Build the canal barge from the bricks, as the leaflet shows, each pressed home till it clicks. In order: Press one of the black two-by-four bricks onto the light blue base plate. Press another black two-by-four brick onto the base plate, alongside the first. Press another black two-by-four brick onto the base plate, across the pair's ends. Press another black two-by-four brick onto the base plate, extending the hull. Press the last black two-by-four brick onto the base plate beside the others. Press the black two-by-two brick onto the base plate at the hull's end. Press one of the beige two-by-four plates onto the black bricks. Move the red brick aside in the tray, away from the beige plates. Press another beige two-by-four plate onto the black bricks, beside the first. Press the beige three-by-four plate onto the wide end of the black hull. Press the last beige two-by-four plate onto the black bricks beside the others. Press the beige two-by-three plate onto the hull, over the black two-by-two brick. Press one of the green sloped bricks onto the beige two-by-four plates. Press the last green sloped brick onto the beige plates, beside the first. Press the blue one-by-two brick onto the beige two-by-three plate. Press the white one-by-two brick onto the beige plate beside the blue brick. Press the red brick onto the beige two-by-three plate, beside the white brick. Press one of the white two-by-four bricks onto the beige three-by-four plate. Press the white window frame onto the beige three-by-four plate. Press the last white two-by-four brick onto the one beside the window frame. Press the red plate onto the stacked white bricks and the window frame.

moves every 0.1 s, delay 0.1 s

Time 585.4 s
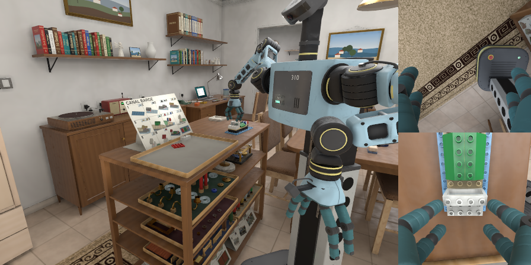C515 R555578614500600499576499435051t519468631i519535631m481532631r481468631e591473565 L567583357503600498471502596112t519566631i519434631m481434631r481566631e633510335

Rt500505500i500495500m500495500r500505500
Rt500505500i500495500m500495500r500505500
Rt500505500i500495500m500495500r500505500
Rt500506500i500495500m500495500r500506500
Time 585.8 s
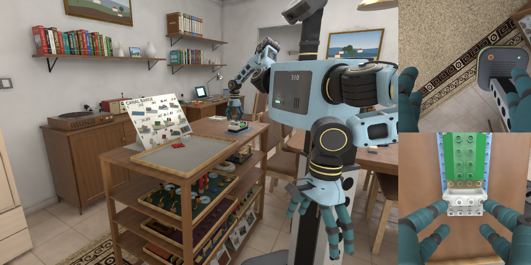C515 R555578614500600499576499435040t519473631i519529631m481527631r481473631e591473565 L567583357503600498471502596112t519566631i519434631m481434631r481566631e633510335

Rt500506500i500494500m500495500r500506500
Rt500506500i500494500m500495500r500506500
Rt500506500i500494500m500495500r500506500
Rt500506500i500494500m500495500r500506500
